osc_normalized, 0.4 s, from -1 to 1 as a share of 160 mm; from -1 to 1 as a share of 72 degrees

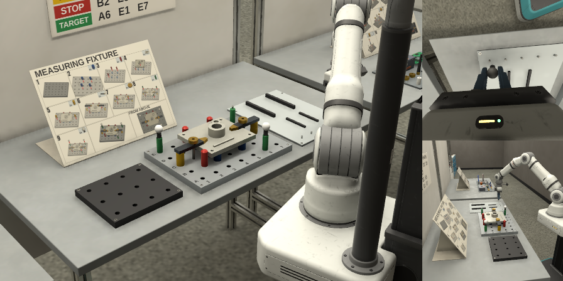R 305 -579 73, 0 0 -100, 25 97 0, 23. Camera -390 1185 949, 49 -72 -48, -83 -56 0

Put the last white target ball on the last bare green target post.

[0.400, 0.329, 0.200, 0.000, 0.000, 0.000, 0.99]
